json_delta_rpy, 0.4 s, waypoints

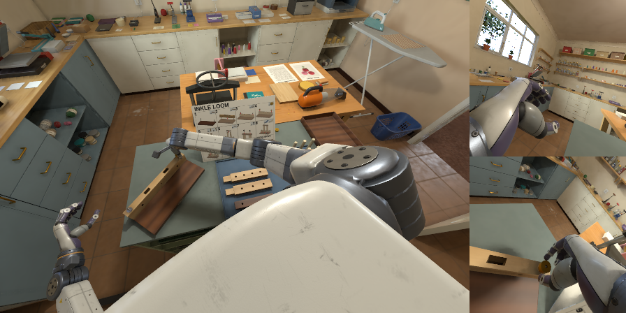R 651 -95 956, 1 1 -100, 100 8 1, 18, tips 13 24 125, 19 70 126, 6 45 74, -10 41 66, -22 40 59. L 581 290 1006, 68 -67 -31, -70 -46 -55, 46, tips 15 -16 124, 20 -77 125, 4 -77 125, -13 -78 121, -28 -80 109. Base. Camera 107 -43 1611, 45 -34 -83, -61 -79 0

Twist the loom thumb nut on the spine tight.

{"right": {"position": {"x": 0.1, "y": -0.5, "z": -0.2}, "grip": 0.01, "thumb": {"thumb_x": -10.6, "thumb_y": 14.0, "thumb_z": -0.7}, "index": {"index_x": 11.0, "index_y": -13.2, "index_z": -1.9}, "middle": {"middle_x": 0.0, "middle_y": -0.1, "middle_z": 0.0}, "ring": {"ring_x": 0.0, "ring_y": 0.0, "ring_z": 0.1}, "little": {"little_x": 0.2, "little_y": 0.0, "little_z": 0.1}}, "left": {"position": {"x": 0.1, "y": -0.2, "z": 0.0}, "thumb": {"thumb_x": 0.0, "thumb_y": -0.1, "thumb_z": 0.0}, "middle": {"middle_x": 0.0, "middle_y": -0.3, "middle_z": 0.2}, "ring": {"ring_x": -0.1, "ring_y": 0.4, "ring_z": 0.0}, "little": {"little_x": -0.3, "little_y": 0.3, "little_z": 0.7}}, "base": {"forward": 0.0, "left": 0.1, "turn_left": 0.0}}
